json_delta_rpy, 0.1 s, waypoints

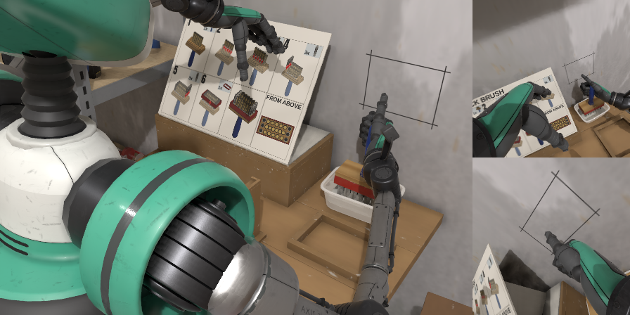R 686 -102 210, 30 95 5, 95 -31 9, 0, tips 65 95 80, 22 45 68, 5 44 70, -12 41 70, -28 43 69. L 529 35 357, 18 -35 -92, -98 1 -20, 96, tips 15 12 123, 21 -104 125, 4 -106 126, -12 -107 122, -28 -105 102. Base. Camera -203 -494 692, 66 54 -53, 63 -78 -1

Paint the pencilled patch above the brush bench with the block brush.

{"right": {"position": {"x": 7.7, "y": 6.5, "z": 0.9}, "rotation": {"roll": -0.4, "pitch": -0.3, "yaw": 0.0}, "thumb": {"thumb_x": -1.8, "thumb_y": 1.1, "thumb_z": 0.0}, "index": {"index_x": 0.0, "index_y": 1.0, "index_z": -1.0}, "middle": {"middle_x": 0.0, "middle_y": 1.0, "middle_z": -1.0}, "ring": {"ring_x": 0.0, "ring_y": 1.0, "ring_z": -1.0}, "little": {"little_x": 0.0, "little_y": 0.1, "little_z": -0.7}}, "left": {"position": {"x": -0.5, "y": -0.3, "z": 0.5}, "rotation": {"roll": -0.3, "pitch": 0.3, "yaw": 0.0}, "thumb": {"thumb_x": 0.1, "thumb_y": -0.2, "thumb_z": -0.5}, "index": {"index_x": 0.3, "index_y": -1.6, "index_z": -0.6}, "middle": {"middle_x": 0.0, "middle_y": 0.3, "middle_z": -0.1}, "ring": {"ring_x": -0.1, "ring_y": 0.3, "ring_z": 0.1}, "little": {"little_x": -0.3, "little_y": 0.3, "little_z": 0.1}}, "base": {"forward": 0.5, "left": 0.0, "turn_left": 0.0}}
